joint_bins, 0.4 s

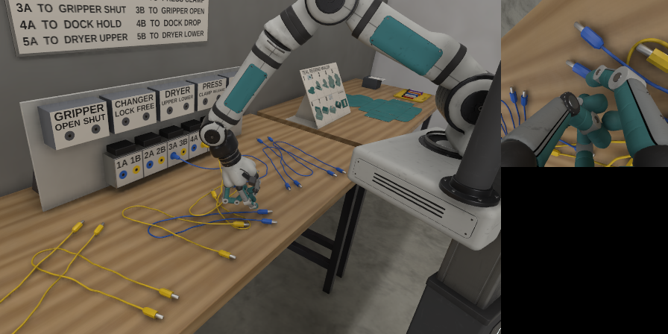R joints -40 56 93 -14 59 22, 431 246 48, -21 -46 -86, 83 38 -41, 32, tips 0 28 99, 16 -5 147, 16 22 108, -9 13 147, 14 5 118. Torso joints 784. Base. Camera -252 791 593, 71 -54 -45, -57 -82 9

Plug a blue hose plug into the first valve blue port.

132 132 137 126 115 130 50 128 128 128 128 128 128 128 128 128 128 128 128 128 128 128 128 128 128 128
